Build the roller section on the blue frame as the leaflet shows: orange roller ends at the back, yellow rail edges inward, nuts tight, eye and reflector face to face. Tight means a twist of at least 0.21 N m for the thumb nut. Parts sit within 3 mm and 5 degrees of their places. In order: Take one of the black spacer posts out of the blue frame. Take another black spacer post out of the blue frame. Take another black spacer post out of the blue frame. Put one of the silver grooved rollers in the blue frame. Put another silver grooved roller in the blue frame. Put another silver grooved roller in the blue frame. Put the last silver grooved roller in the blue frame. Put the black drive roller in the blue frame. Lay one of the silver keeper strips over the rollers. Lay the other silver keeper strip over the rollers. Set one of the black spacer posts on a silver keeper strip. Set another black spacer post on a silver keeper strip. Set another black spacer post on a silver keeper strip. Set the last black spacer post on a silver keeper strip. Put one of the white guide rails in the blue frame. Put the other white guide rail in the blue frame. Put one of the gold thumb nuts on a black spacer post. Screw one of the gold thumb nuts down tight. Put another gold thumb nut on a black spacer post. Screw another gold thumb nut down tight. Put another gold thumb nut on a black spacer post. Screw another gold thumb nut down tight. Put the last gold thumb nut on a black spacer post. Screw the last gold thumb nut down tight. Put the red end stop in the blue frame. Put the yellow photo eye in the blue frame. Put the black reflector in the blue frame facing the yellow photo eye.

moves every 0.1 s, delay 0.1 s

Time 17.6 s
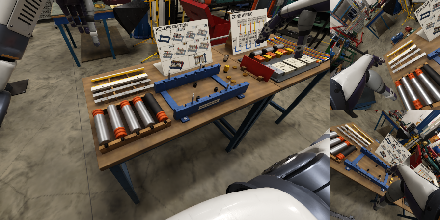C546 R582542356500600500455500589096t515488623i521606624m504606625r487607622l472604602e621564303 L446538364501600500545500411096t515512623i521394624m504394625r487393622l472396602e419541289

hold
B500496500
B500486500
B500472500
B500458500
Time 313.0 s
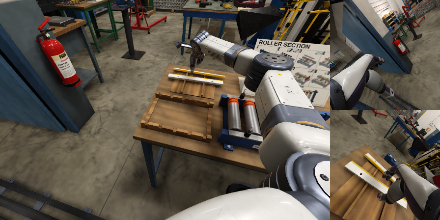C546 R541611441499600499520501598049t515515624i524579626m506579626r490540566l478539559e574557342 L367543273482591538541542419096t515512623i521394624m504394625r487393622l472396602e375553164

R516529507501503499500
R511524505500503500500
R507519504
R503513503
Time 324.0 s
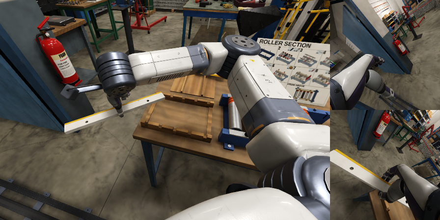C547 R459590338500600500455500589033t515521625i524569626m506569625r490543556l478542551e549547346 L367542273482591538541542419096t515512623i521394624m504394625r487393622l472396602e375553165

Rt501513498i499494499 B482480500
Rt501513497m500494498 B473470501
B465463501
B460457501
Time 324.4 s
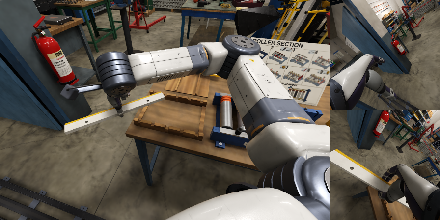C547 R459590338500600500455500589033t515521625i524570626m506570625r490543556l478542551e550547345 L367543273482591538541542419096t515512623i521394624m504394625r487393622l472396602e376552165

Rt501512498 B458454501
Rt501514497i499493498 B458455501
Rm500493498 B460457501
B464461501
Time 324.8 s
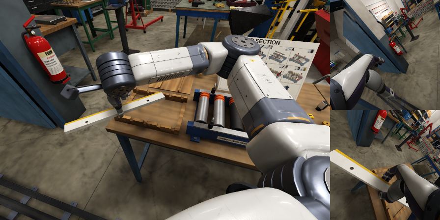C547 R459590338500600500455500589033t515521624i524570626m506570625r490543556l478542551e548547346 L367542273482591538541542419096t515512623i521394624m504394625r487393622l472396602e374553165

Rt501516497i499492498 B471469501
Rt501517496m500492497 B479478501
B489488500
B497497497
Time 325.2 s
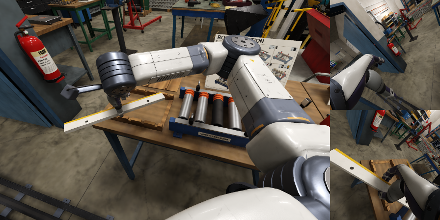C546 R458589338499600500455499589033t515521624i524569626m506569625r490543556l478542551e546547346 L367542273481591538541543419096t515512623i521394624m504394625r487393622l472396602e372553166

B501501489
B501501478
B500500465
B499499453
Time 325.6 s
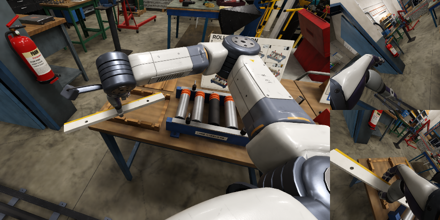C547 R459590338500600500455500589033t515521624i524569626m507569625r490543556l478542551e548547346 L367543273482591538541542419096t515512623i521394624m504394625r487393622l472396602e376553164

B499499444
B500500436
B500500430
B500500425
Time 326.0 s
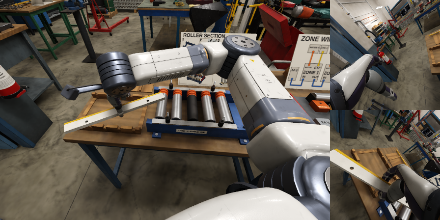C546 R459590338500600500455500589033t515521624i524569626m507569625r490543556l478542551e545547347 L367542273482591538541542419096t515512623i521394624m504394625r487393622l472396602e376553162

B500500422
B500500421
B500500421
B500500425
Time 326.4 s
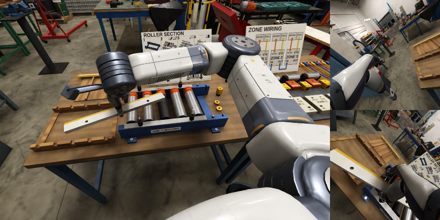C547 R459590338500600500455500589033t515521624i524569626m507569625r490543556l478542551e549547346 L367542273482591538541542419096t515512623i521394624m504394625r487393622l472396602e374553165

B500500429
B500500436
B500500445
B500500455
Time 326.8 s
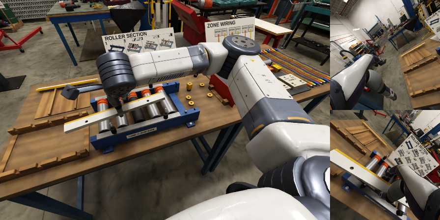C547 R459590338500600500455500589033t515521624i524569626m507569625r490543556l478542551e549547346 L367542273482591538541542419096t515512623i521394624m504394625r487393622l472396602e375553165

R499499499 B500500465
B500500477
B500500490
hold
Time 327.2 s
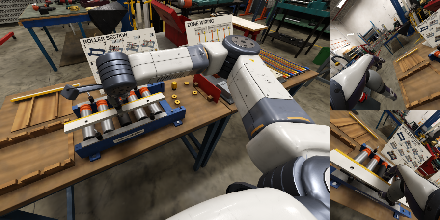C547 R459590338500600500455500589033t515522624i524569626m507569625r490543556l478542551e548547346 L367542273482591538541542419096t515512623i521394624m504394625r487393622l472396602e375553165

hold
B500500499
hold
hold
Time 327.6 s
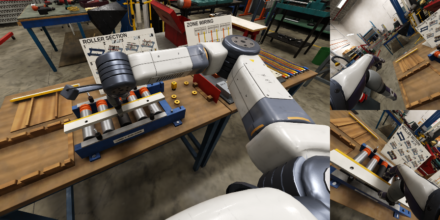C546 R459590338500600500455500589033t515522624i524569626m507569625r490543556l478542551e548547346 L367542273482591538541542419096t515512623i521394624m504394625r487393622l472396602e375553165

hold
hold
R501501500
R502502500
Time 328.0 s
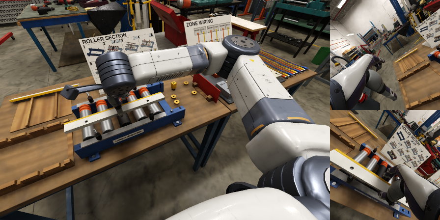C547 R459590338500600500455500589033t515522624i524569626m507569625r490543556l478542551e548547346 L367542273482591538541542419096t515512623i521394624m504394625r487393622l472396602e375553165

R502503501
R502504501
R502505501
R503506500
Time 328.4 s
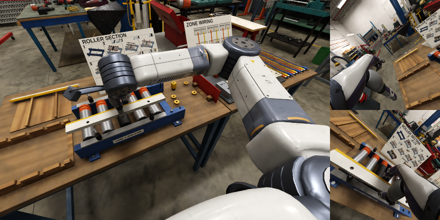C547 R459591338500600500455500589033t515522624i524569626m507569625r490543556l478542551e549548346 L367542273482591538541542419096t515512623i521394624m504394625r487393622l472396602e375553165

R503507500
R503508500
R503508501500500501500
R502507501
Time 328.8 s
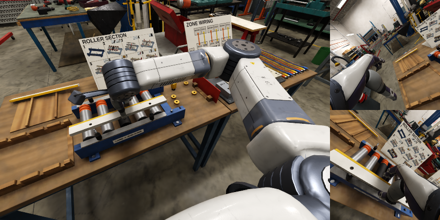C546 R460594338500600500455500589033t515522624i524569626m507569625r490543556l478542551e550549346 L367542273482591538541542419096t515512623i521394624m504394625r487393622l472396602e375553165

R501506500
R500506499
R500505500
R500504500
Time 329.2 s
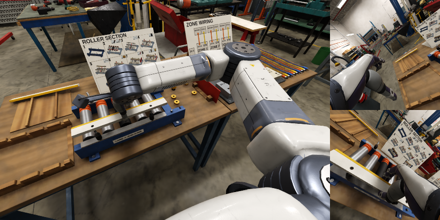C546 R461597339499600500455499589033t515522624i524569626m507569625r490543556l478542551e551551346 L367542273482591538541542419096t515512623i521394624m504394625r487393622l472396602e375553165

R500502500
hold
hold
R500500500
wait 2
R500500499
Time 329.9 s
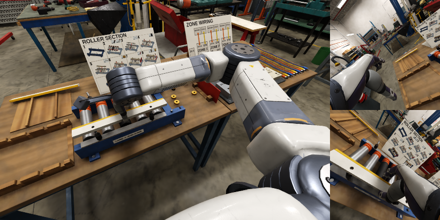C547 R461598339499600500455499589033t515522624i524569626m507569625r490543556l478542551e551552346 L367542273482591538541542419096t515512623i521394624m504394625r487393622l472396602e375553165

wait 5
Rm499493498
hold
hold
hold
R499500501
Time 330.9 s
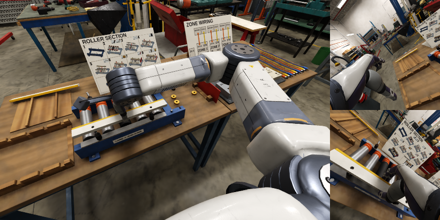C547 R461598338499600500455499589033t515522624i524569626m506569625r490543556l478542551e551552346 L367542273482591538541542419096t515512623i521394624m504394625r487393622l472396602e375553165

hold
R500501500
R500502500
R500502500
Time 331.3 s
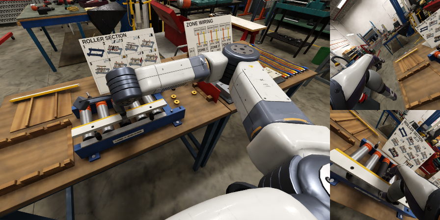C547 R461598339499600500455499589033t515522624i524569626m506569625r490543556l478542551e551552346 L367542273482591538541542419096t515512623i521394624m504394625r487393622l472396602e375553165

R500502500
R500502499
R500503499
R500503500
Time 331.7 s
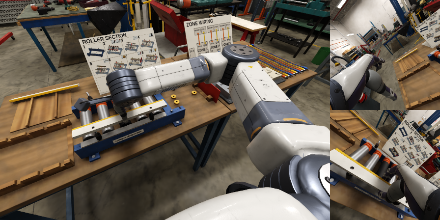C547 R461599339499600500455499589033t515522624i524569626m506569625r490543556l478542551e551553346 L367542273482591538541542419096t515512623i521394624m504394625r487393622l472396602e375553165

hold
R500502501
hold
R500501500
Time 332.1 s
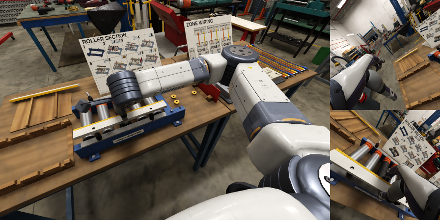C547 R461601339499600500455499589033t515522624i524569626m506569625r490543556l478542551e551553346 L367542273482591538541542419096t515512623i521394624m504394625r487393622l472396602e375553165

hold
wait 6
R500500500
R500501499
R500503499
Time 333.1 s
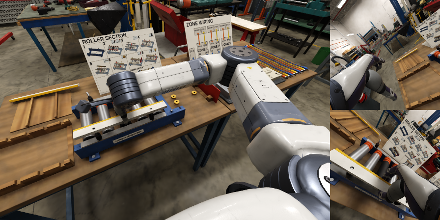C547 R461601339499600500455499589033t515522624i524569626m506569625r490543556l478542551e551554346 L367542273482591538541542419096t515512623i521394624m504394625r487393622l472396602e375553165

R500504499
R500504500t500516496
R500504500
R500505500
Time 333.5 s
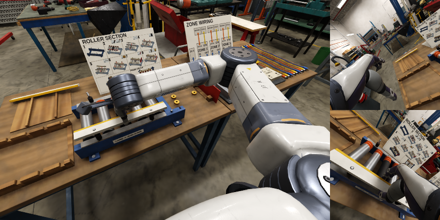C547 R461602338499600500455499589033t515522624i524569626m506569625r490543556l478542551e551554346 L367542273482591538541542419096t515512623i521394624m504394625r487393622l472396602e375553165

R500506500
R500505501
R500505501
R500504501
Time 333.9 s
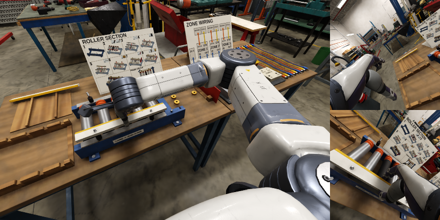C546 R461605339499600500455499589033t515522624i524569626m506570625r490543556l478542551e551556346 L367542273482591538541542419096t515512623i521394624m504394625r487393622l472396602e375553165

R500504500t501518496i499491498
R500502500
R500502500
Re499497500
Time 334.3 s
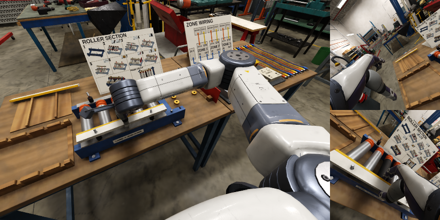C546 R461606339499600500455499589033t515522624i524569626m506569625r490543556l478542551e551557346 L367542273482591538541542419096t515512623i521394624m504394625r487393622l472396602e375553165

Le500500500
hold
hold
Rt501517496
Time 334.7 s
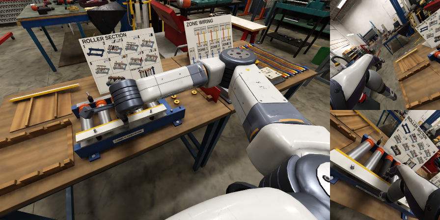C546 R461606339499600500455499589033t515522624i524569626m506569625r490543556l478542551e551555346 L367542273482591538541542419096t515512623i521394624m504394625r487393622l472396602e375552165

Rt500508499i500496499m500496499
Rt500499500i500499500m500499500
Rt500498500i500502500m500502500
Rt500496500i500504500m500505500
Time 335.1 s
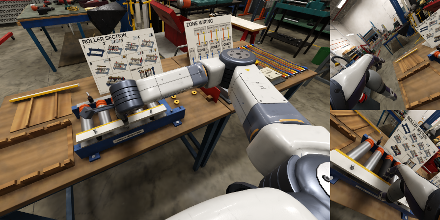C546 R461606339499600500455499589035t515520624i524570626m506570626r490543556l478542551e551556346 L367542273482591538541542419096t515512623i521394624m504394625r487393622l472396602e375553165

Rt500493500i500510500m500510500r500499502l500499501
Rm500508500r500500504l500500503
Rt500498500i500505500r500499504l500499504
Rm500501500r500497504l501497504
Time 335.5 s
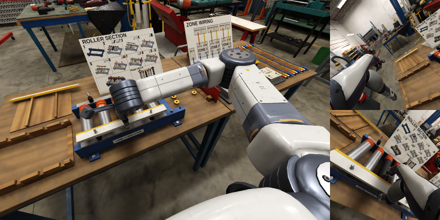C546 R461606339499600500455499589050t515513624i524579626m506579626r490542559l478541553e551556346 L367542273482591538541542419096t515512623i521394624m504394625r487393622l472396602e375553165

Rr500497504l501498505
Rr500499505
hold
Rr500500502l500500502
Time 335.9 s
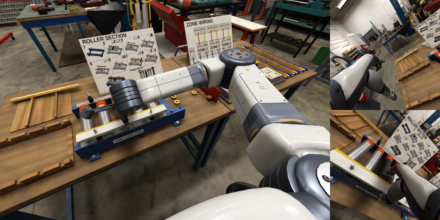C546 R461606339499600500455499589049t515515624i524579626m506579626r490540564l479539558e551556346 L367542273482591538541542419096t515512623i521394624m504394625r487393622l472396602e375553165

Rr500500501
Rr500500501
R500497500
R501493500
R501488500
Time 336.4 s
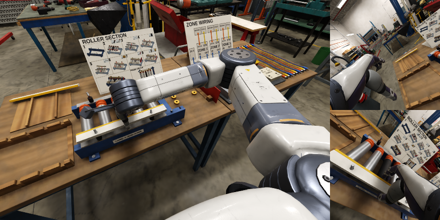C546 R461606339499600500455499589049t515515624i524579626m506579626r490540566l478539560e551555346 L367542273482591538541542419096t515512623i521394624m504394625r487393622l472396602e375553165

R500485500
R499480502
R498477504t500499500i500501500
R497477508
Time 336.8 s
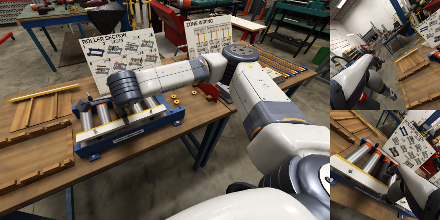C546 R461599339499600500455499589049t515515624i524579626m506579626r490540566l478539560e551553346 L367542273482591538541542419096t515512623i521394624m504394625r487393622l472396602e375553165

R495479511m500501500
R494482513
R494485513
R494489511
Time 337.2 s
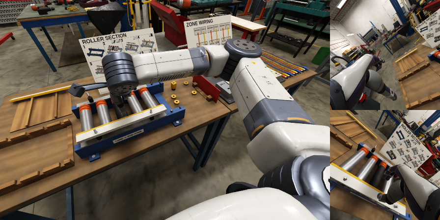C546 R459591343499600500455499589051t515514624i524580626m506580626r490540566l478539560e551549346 L367542273482591538541542419096t515512623i521394624m504394625r487393622l472396602e375553165

R495492508
R497495505
R499498502
hold
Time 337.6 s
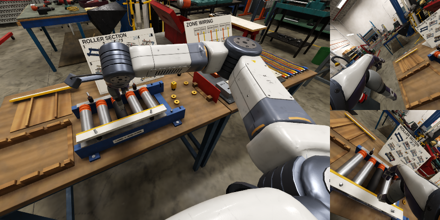C546 R457588346499600500455499589051t515514624i524580626m506580626r490540566l478539560e550547346 L367542273482591538541542419096t515512623i521394624m504394625r487393622l472396602e375553165

hold
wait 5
B500502500
B500510501
R499500500 B500522501
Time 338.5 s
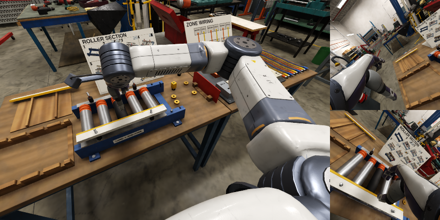C547 R457588346499600500455499589051t515514624i524580626m506580626r490540566l478539560e550547346 L367542273482591538541542419096t515512623i521394624m504394625r487393622l472396602e374553165

B500535501
B501545501
B501554501
B500560501
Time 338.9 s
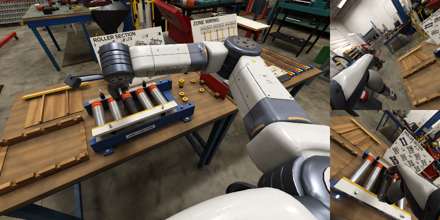C546 R457588346499600500455499589051t515514624i524580626m506580626r490540566l478539560e552547347 L367542273482591538541542419096t515512623i521394624m504394625r487393622l472396602e377553167

B500565502
B501566502
B501565502
B501561501
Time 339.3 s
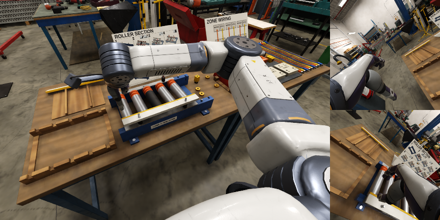C546 R457588346499600500455499589051t515514624i524580626m506580626r490540566l478539560e553547348 L367542273482591538541542419096t515512623i521394624m504394625r487393622l472396602e378553167

B501556501
B501549501
B501539501
B500527501
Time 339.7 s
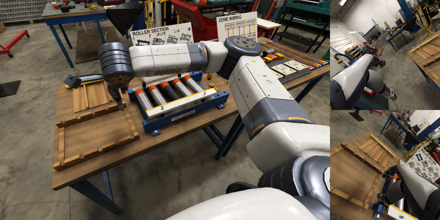C546 R457588347499600500455499589051t515514624i524580626m506580626r490540566l478539560e552547347 L367542273482591538541542419096t515512623i521394624m504394625r487393622l472396602e377553167

B500515501
B500505502
B500500508
B500499517
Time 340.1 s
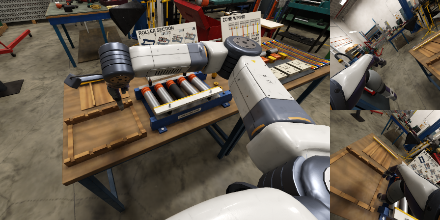C546 R457588346499600500455499589051t515514624i524580626m506580626r490540566l478539560e550547346 L367542273482591538541542419096t515512623i521394624m504394625r487393622l472396602e375553166

B500499528
B500500538
B500501546
B500501554
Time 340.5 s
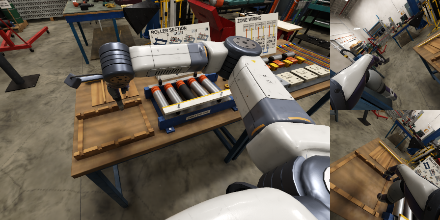C547 R457588346499600500455499589051t515514624i524580626m506580626r490540566l478539560e552547345 L367542273482591538541542419096t515512623i521394624m504394625r487393622l472396602e374553168

B500500562
B500500568
B500500573
B500500578
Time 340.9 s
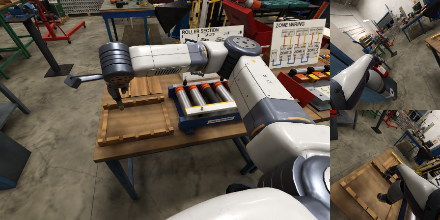C547 R457588346499600500455500589051t515514624i524580626m506580626r490540566l478539560e553547344 L367542273482591538541542419096t515512623i521394624m504394625r487393622l472396602e373553169

B500500581
B500500583
B500500583
B500500583
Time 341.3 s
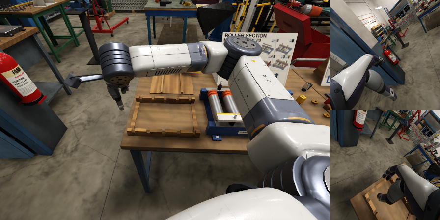C547 R457588346499600500455500589051t515514624i524580626m506580626r490540566l478539560e554547344 L367542273482591538541542419096t515512623i521394624m504394625r487393622l472396602e373553169

B500500580
B500500576
B500500572
B500500567
